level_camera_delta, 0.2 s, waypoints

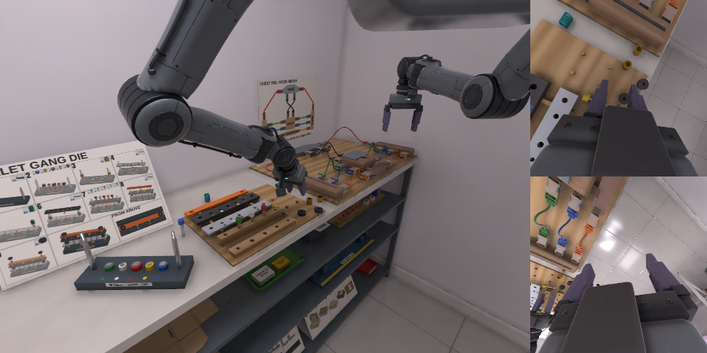R 501 234 962, 0 100 0, 100 0 -8, 94. L 98 394 782, 31 82 49, 86 -2 -51, 38. Base. Camera 490, -1 40 92, 100 2 0

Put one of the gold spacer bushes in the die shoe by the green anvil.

R500500500 L524512517505513499500 B500500500
